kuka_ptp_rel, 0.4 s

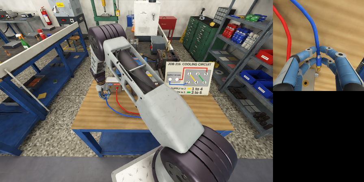R joints -12 63 78 0 39 -68, 820 144 893, 0 0 -100, 17 98 0, 5, tips 18 -12 147, 18 10 147, -18 14 146, -18 -13 146. Torso joints 572. Base. Head -25 45. Camera 175 156 1547, 64 -30 -71, -42 -91 0

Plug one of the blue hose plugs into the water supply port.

PTP_REL {A1 3.20, A2 2.56, A3 -6.31, A4 0.25, A5 3.84, A6 9.39}
GRIP(0.0)
